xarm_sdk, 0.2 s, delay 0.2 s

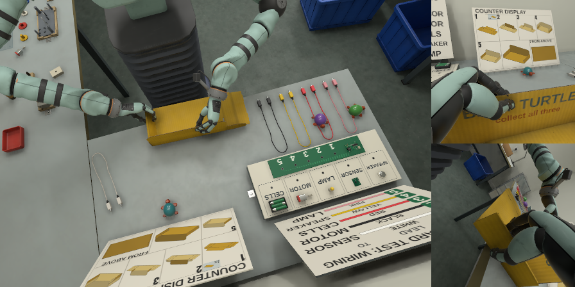R 358 -118 20, 26 21 -94, 1 98 22, 22, tips 13 29 104, 17 65 106, 3 63 106. L 476 61 82, 16 -72 -67, -99 -9 -14, 0, tips 15 -35 103, 18 -42 106, 4 -43 105. Base. Camera 816 71 853, -33 4 -94, 27 96 -6
right.set_servo_cartesian([357.7, -117.5, 19.5, 167.0, 14.4, 176.3])
right.set_gripper_position(232)
right.move_thumb(13.1, 29.1, 104.4)
right.move_index(17.2, 64.7, 105.6)
right.move_middle(3.1, 62.5, 106.2)
left.set_servo_cartesian([476.5, 60.6, 82.4, -168.4, -46.6, -93.5])
left.set_gripper_position(0)
left.move_thumb(15.4, -35.0, 102.9)
left.move_index(18.3, -42.4, 105.5)
left.move_middle(4.1, -42.5, 104.9)
base.move(0.0, 0.0, 0.0)

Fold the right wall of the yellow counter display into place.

right.set_servo_cartesian([358.7, -119.6, 19.4, 166.2, 14.2, 176.2])
right.set_gripper_position(167)
right.move_thumb(13.2, 33.8, 104.4)
right.move_index(18.2, 64.2, 105.3)
right.move_middle(3.2, 59.5, 105.4)
left.set_servo_cartesian([476.3, 60.0, 74.8, -168.9, -46.2, -93.0])
left.move_thumb(19.1, -69.7, 79.4)
left.move_index(13.7, -13.3, 87.2)
left.move_middle(4.5, -29.9, 96.8)
base.move(0.1, 0.0, 0.0)
